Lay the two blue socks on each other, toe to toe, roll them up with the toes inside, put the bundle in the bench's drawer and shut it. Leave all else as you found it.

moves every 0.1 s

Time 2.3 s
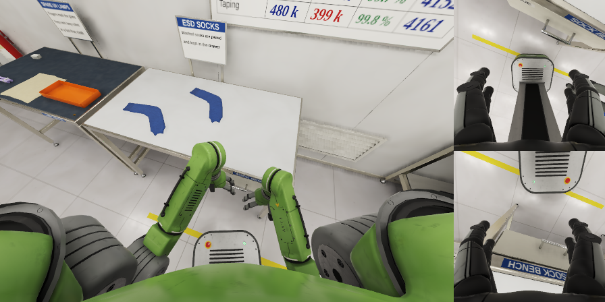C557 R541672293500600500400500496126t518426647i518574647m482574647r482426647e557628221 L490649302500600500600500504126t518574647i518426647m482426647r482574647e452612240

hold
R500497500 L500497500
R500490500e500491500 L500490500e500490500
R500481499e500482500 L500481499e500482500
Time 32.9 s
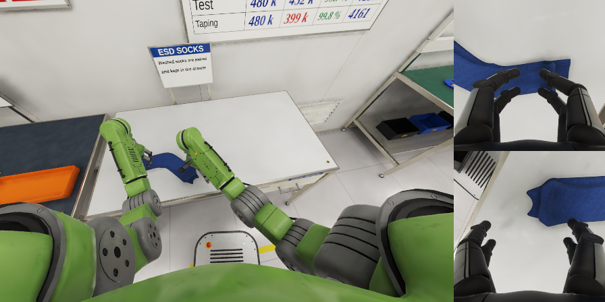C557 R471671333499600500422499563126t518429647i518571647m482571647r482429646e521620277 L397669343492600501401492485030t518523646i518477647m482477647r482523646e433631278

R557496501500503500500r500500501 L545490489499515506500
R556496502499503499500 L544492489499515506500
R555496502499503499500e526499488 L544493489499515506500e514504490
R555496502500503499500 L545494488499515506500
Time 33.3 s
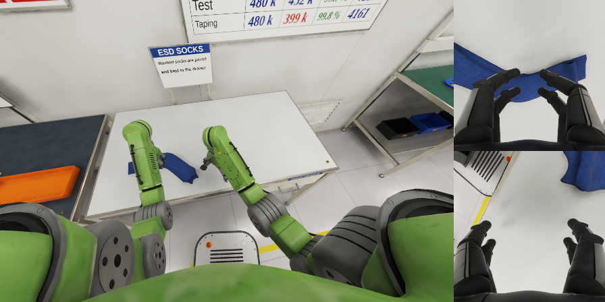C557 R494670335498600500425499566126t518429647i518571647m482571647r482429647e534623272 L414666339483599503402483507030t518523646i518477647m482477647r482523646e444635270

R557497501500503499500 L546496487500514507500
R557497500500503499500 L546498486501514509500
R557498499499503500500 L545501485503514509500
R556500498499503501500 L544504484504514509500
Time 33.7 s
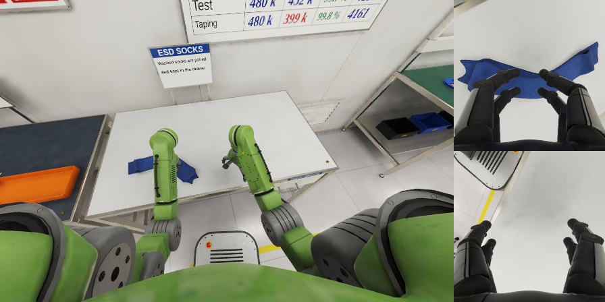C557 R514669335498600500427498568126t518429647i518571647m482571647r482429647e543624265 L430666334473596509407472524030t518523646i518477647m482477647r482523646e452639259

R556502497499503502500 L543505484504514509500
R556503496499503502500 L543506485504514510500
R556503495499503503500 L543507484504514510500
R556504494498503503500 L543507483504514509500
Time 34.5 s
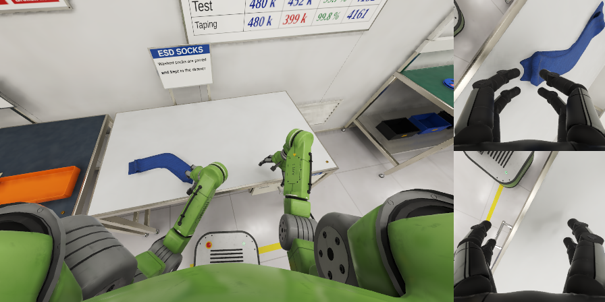C557 R563672332486599497434493574126t518429647i518571647m482571647r482429647e554624259 L464671323456583533433445550030t518523646i518477647m482477647r482523646e452643241

R555504494499503503500
R551504494499503503500
R533502496
hold
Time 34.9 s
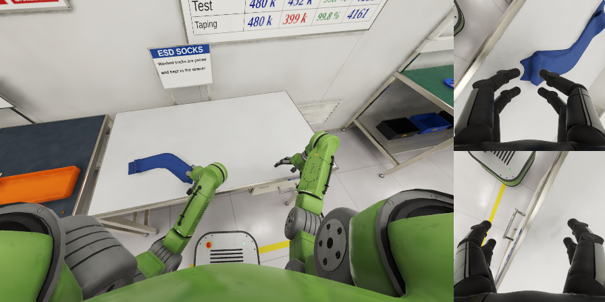C557 R580674330482598497436491577126t518429647i518571647m482571647r482429647e559622262 L464671323456584533433445550030t518523646i518477647m482477647r482523646e452643240

hold
R499498499
hold
hold
R499500500 L499500500
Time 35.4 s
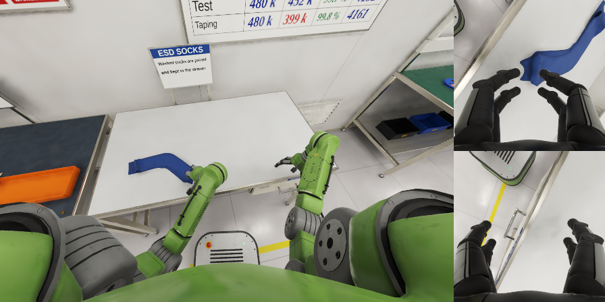C557 R581674330483598497436491577126t518429647i518571647m482571647r482429647e559622262 L464671323456584533433445550030t518523646i518477647m482477647r482523646e452643240

R498500500
hold
hold
hold
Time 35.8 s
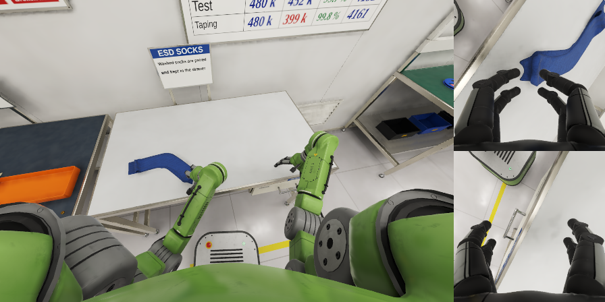C557 R580674330483598497436491577126t518429647i518571647m482571647r482429647e559622262 L463671323456584533433445550030t518523646i518477647m482477647r482523646e452643240

L498509500
L496517501
L494519503
L493516504
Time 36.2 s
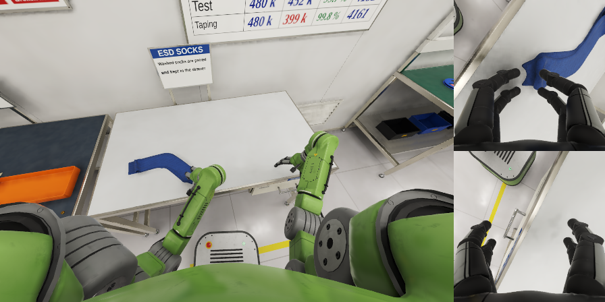C557 R580674330483598497436491577126t518429647i518571647m482571647r482429647e559622262 L462677324456584533433445550030t518523646i518477647m482477647r482523646e451644239

L490510506
L488503507
L487499509
L487499509
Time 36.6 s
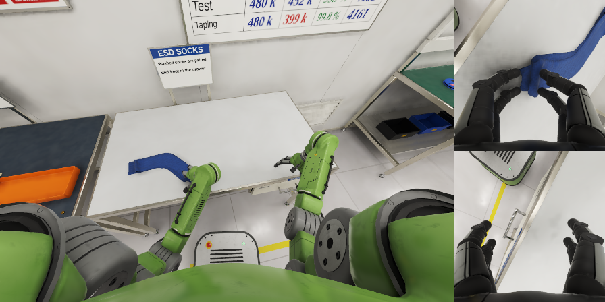C557 R580674330483598497436491577126t518429647i518571647m482571647r482429647e559622262 L457679328456584533433445550030t518523646i518477647m482477647r482523646e452644239

L487500509
L488500508
L492500504
hold
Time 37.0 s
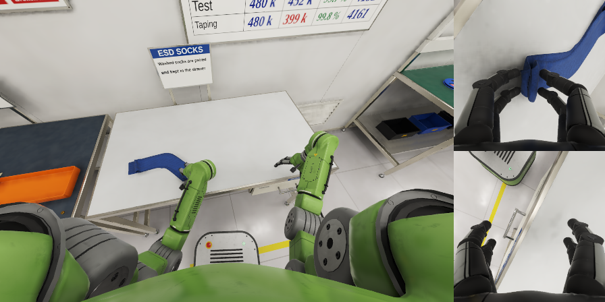C557 R580674330483598497436491577126t518429647i518571647m482571647r482429647e559622262 L453679331457584533433445550030t518523646i518477647m482477647r482523646e452644240

L499499499
hold
Lt500498500i500503500m500503500r500498500
L500500499499500499500t500495500i500505500m500505500r500495500
L500501499498500498500m500505500
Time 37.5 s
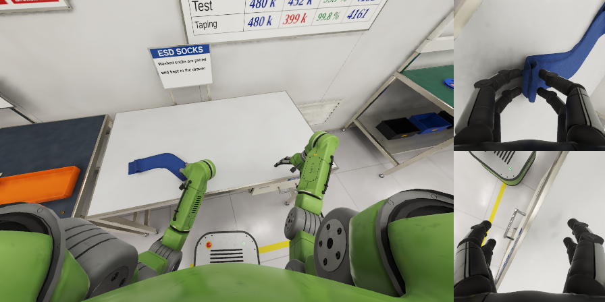C557 R580674330483598497436491577126t518429647i518571647m482571647r482429647e559622262 L453679331457584533433446550026t518521646i518479647m482479647r482522646e452644241

L500501499498500497500t500495500i500505500m500505500r500495500
L501501499498500497500t500495500i500505500m500505500r500495500
L501501498498500497500i500505500m500506500r500495500
L500501498497500497500t500495500i500505500m500506500r500495500
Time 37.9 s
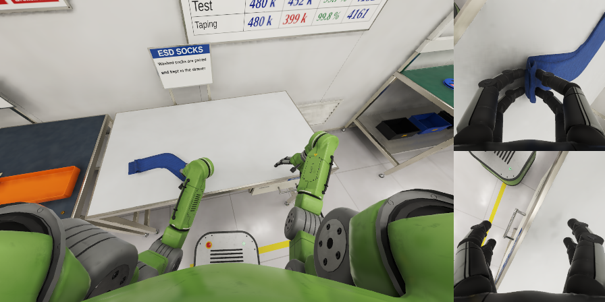C557 R580674330483598497436491577126t518429647i518571647m482571647r482429647e559622262 L453680330461587530430451552013t518515646i518485647m482486647r482515646e453644241

L500501499497500496500t500495500i500505500m500506500r500495500
L501501499498500496500t500495500i500505500m500506500r500495500
L501501499498500497500t500495500i500505500m500506500r500495500
L500501499497500497500t500495500i500506499m500507499r500494500
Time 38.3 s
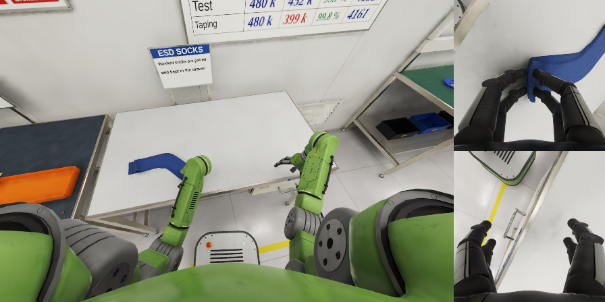C557 R580674330483598497436491577126t518429647i518571647m482571647r482429647e559622262 L454681330465590526428457554007t518511647i518488648m482490648r482512647e453644243

L498497500494500493500t500494500i500507499m500508499
L496492501491500489500t500498499i500508499m500509498r500492499
L495489502490500486500i500506499m500505498r500497499
L496489502490500486500t500491496i500512495m500513494r500488495
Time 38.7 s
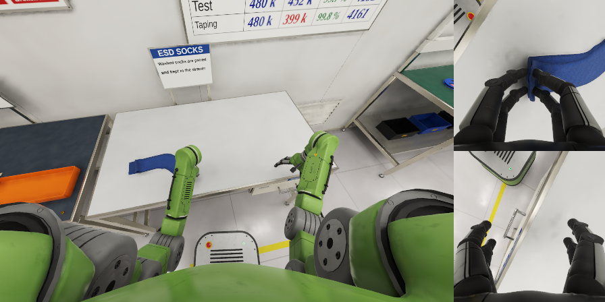C557 R580674330483598497436491577126t518429647i518571647m482571647r482429647e559622262 L453678331481597515422476558005t518511648i518490649m482490649r482512649e454643248

L496490502490500486500t500485494i500518491m500520490r500480491
L495491503489500486500t500481492i500524487m500526486r500475487
L493492504489500486500
L492494505490500487500
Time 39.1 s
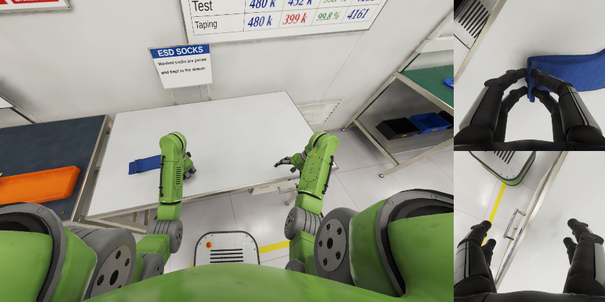C557 R580674330483598497436491577126t518429647i518571647m482571647r482429647e559622262 L451675332501600499420501560002t518507647i518489648m482491649r482510647e453639258

L491496506490500487500
L489498507490500486500
L488499508490500486500r500477489
L488501508490500486500
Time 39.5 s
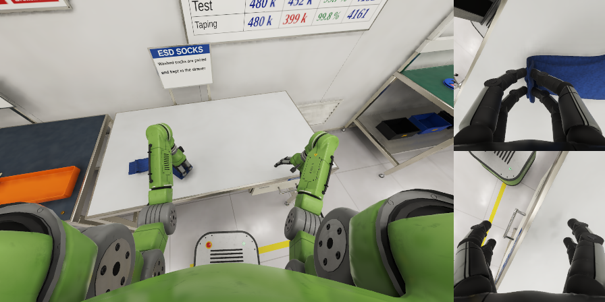C557 R580674330483598497436491577126t518429647i518571647m482571647r482429647e559622262 L448674335518597486422523559002t518507647i518489648m482490649r482509647e448630269

L488503508490500486500
L487505508490500487500
L486507509490500487500
L487508508491500487500e481481532
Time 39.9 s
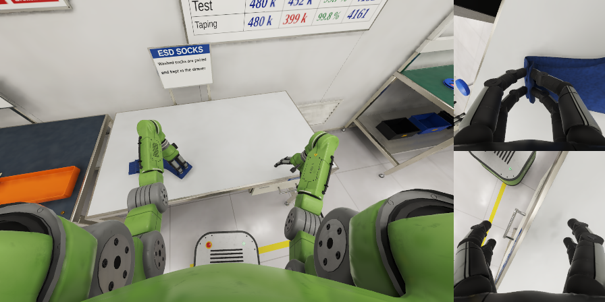C557 R580674330483598497436491577126t518429647i518571647m482571647r482429647e559622262 L443676339540587470431549553002t518507647i518489649m482490649r482509647e441621281

L492505504494500492500
hold
hold
hold
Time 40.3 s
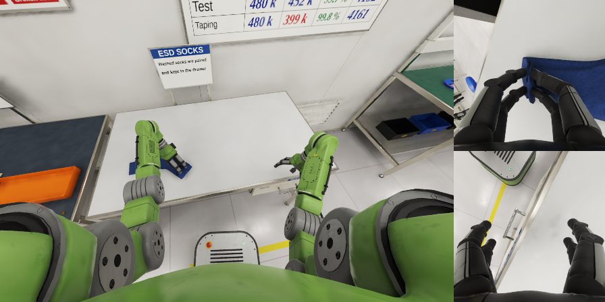C557 R580674330483598497436491577126t518429647i518571647m482571647r482429647e559623262 L442678339543584467433554551002t518507647i518489649m482490649r482508647e438618286

hold
hold
hold
hold
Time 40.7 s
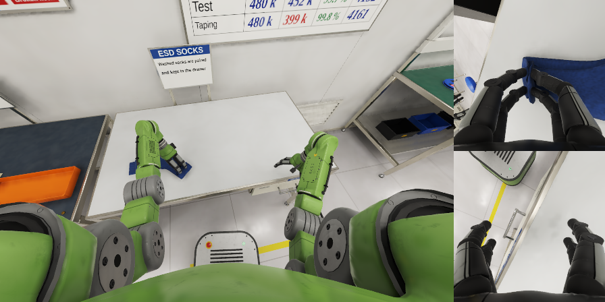C557 R580674330483598497436491577126t518429647i518571647m482571647r482429647e559623262 L442678339543584467433554551002t518507647i518489649m482490649r482508647e438618286

L498498500t500488493i500522488m500524487r500481490
L497497501t500500497i500508494m500509493r500495496
L496496502t500515500i500491498m500490497r500512500
L496496502t500521501i500484499m500483498r500519501
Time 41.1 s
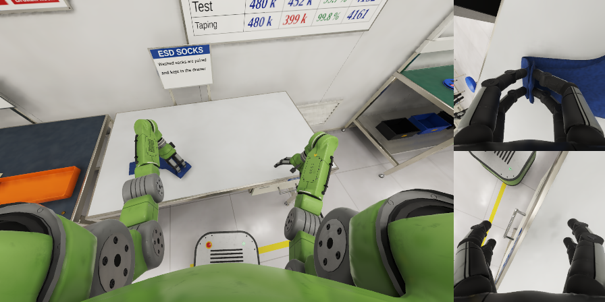C557 R580674330483598497436491577126t518429647i518571647m482571647r482429647e559623262 L440677340543584467433554551012t518515646i518486646m482487646r482513646e437617287

L496496502t500520501i500481500m500481499r500521501
L497495501501500501500t500510500i500488500m500488500r500512500
L500490499504500505500t500502500i500496500r500504500
L503485497508500510500m500499500
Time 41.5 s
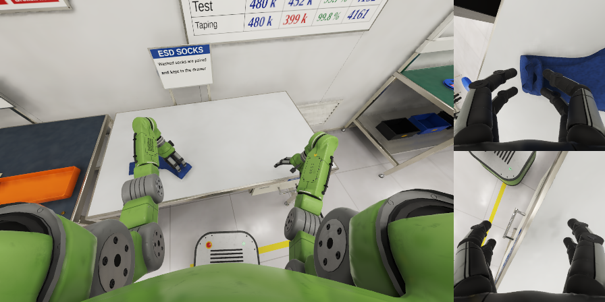C557 R580674330483598497436492577126t518429647i518571647m482571647r482429647e560623262 L440675341541586469431551552041t518529647i518472647m482472646r482529647e438616286

L505483495510500513500
L506484494510500514500
L506488495510500514500
L506492495510500514500
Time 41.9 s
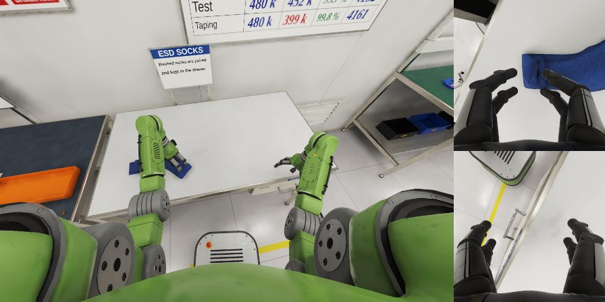C557 R580674330483598497436491577126t518429647i518571647m482571647r482429647e559623262 L441668340520597486423525558040t518528647i518472647m482472646r482528647e444620276

L507495494510500513500
L508496494510500513500
L508498493510500514500
L507499493510500514500
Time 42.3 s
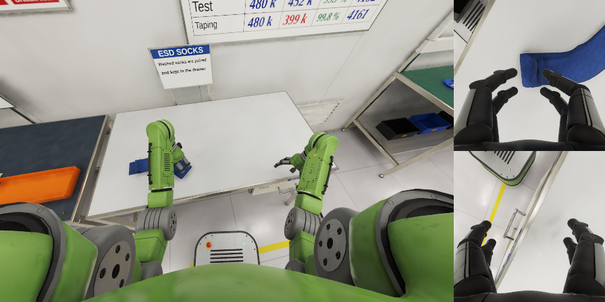C557 R580674330483598497436492577126t518429647i518571647m482571647r482429647e559623262 L444667338500600501420499560040t518528647i518472647m482472646r482528647e450626265

L507500493510500514500
L507502494510500513500
L507505494510500513500
L507507494510500513500
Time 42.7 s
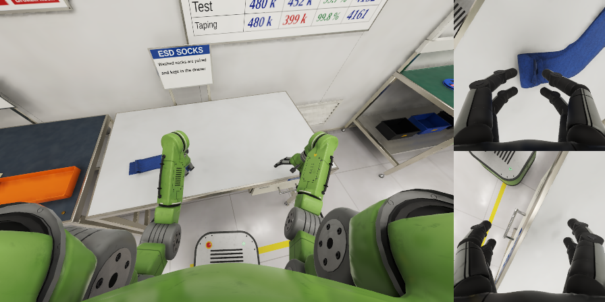C557 R580674330483598497436491577126t518429647i518571647m482571647r482429647e559623262 L446668336483598513422478558040t518528647i518472647m482472646r482528647e453632255

L507509494510500514500
L506509495510500513500
L503506496507500508500
hold
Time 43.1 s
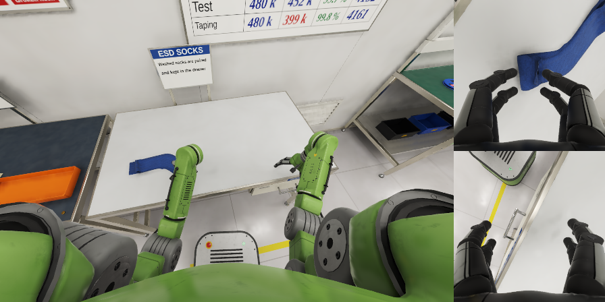C557 R580674330483598497436491577126t518429647i518571647m482571647r482429647e559623262 L448671335466590526428457554040t518528647i518472647m482472646r482528647e454636246

hold
Le500480497
hold
hold
L499508501500498500500t500496500i500503500m500502500r500497500
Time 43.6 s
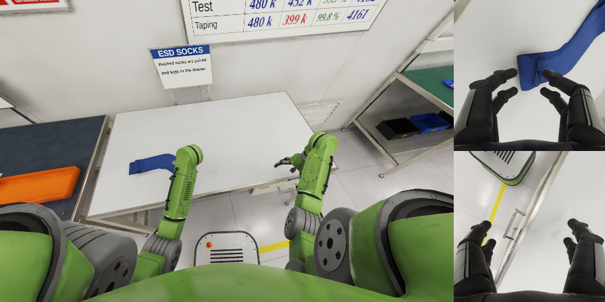C557 R580675330483598497436491577126t518429647i518571647m482571647r482429647e559623262 L448671335466590526427457554040t518528647i518472647m482472646r482528647e454636246

L499516503500495500500t500494500i500505500m500504500r500494500
L499519505500494500500t500494500i500505500m500504500
L500518504500494500500t500494500i500505500m500504500r500494500
L499512503t500494500i500505500m500504500r500494500
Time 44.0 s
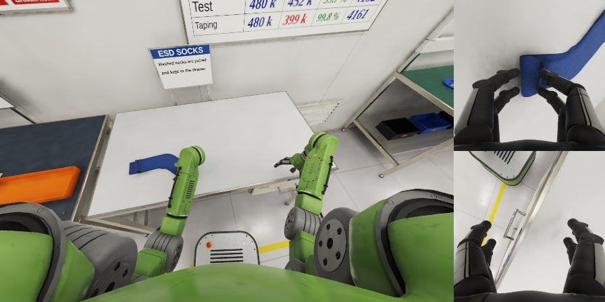C557 R580675330483598497436491577126t518429647i518571647m482571647r482429647e559623262 L447679337464590523423457548028t518521647i518477647m482475646r482522647e454638248

Lt500494500i500505500m500504500r500494500
L498501499t500494500i500505500m500504500r500494500
L498501499t500494500i500505500m500504501r500494500
Lt500494500i500505500m500504501r500494500
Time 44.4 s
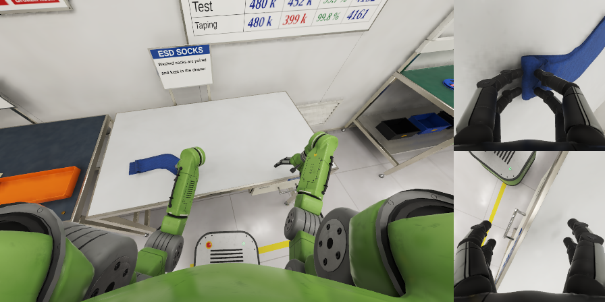C557 R580674330483598497436491577126t518429647i518571647m482571647r482429647e559623262 L447681337464590523423457548015t518514647i518483647m482480646r482516647e454638249

L499500500t500494500i500505500m500505500r500494500
L499501500t500494500i500505500m500506500r500494500
L499501500t500494500i500505500m500506500r500494500
L499501500t500494500i500506500m500506500r500493500
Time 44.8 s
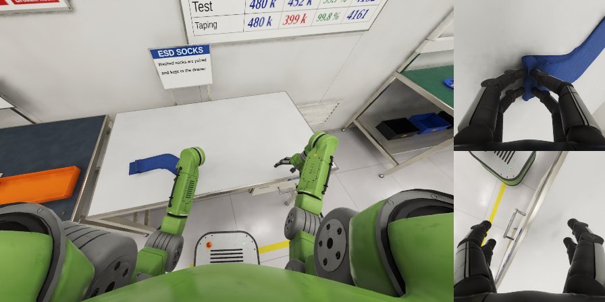C557 R580675330483598497436491577126t518429647i518571647m482571647r482429647e559623262 L447681337464590523423457548004t518507647i518488647m482485647r482511647e454638249

L498502500t500494499i500506499m500506499r500493499
Lt500494499i500507499m500507499r500492499
L498501500499500499500t500497499i500508499m500507499r500496498
L495494502496500494500i500504498m500508499
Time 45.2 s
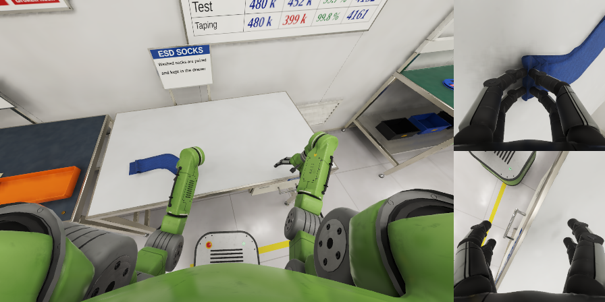C557 R580674330483598497436491577126t518429647i518571647m482571647r482429647e559623262 L446681338464591522423458548001t518505648i518489649m482488648r482508649e454638249

L492486503492500488500i500503498m500509498
L490482505490501485500m500509498
L489481506490501484500m500509499
L487485507490501484500t500496498m500506498
